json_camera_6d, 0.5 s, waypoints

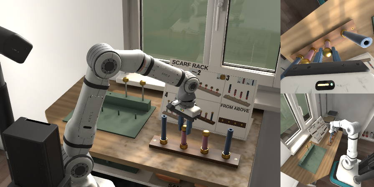R 184 149 1568, 0 86 50, -69 -36 63, 29. Base. Camera 1038, -1 -86 -51
{"arm": {"position": [0.184, 0.149, 1.568], "rotation": [-0.725, 0.349, -0.594, -0.689, -0.363, 0.628], "gripper": 0.029}, "base": [0.000, 0.000, 0.000]}

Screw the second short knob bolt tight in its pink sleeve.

{"arm": {"position": [0.184, 0.148, 1.568], "rotation": [-0.999, -0.013, 0.038, 0.039, -0.507, 0.861], "gripper": 0.025}, "base": [0.000, 0.000, 0.000]}
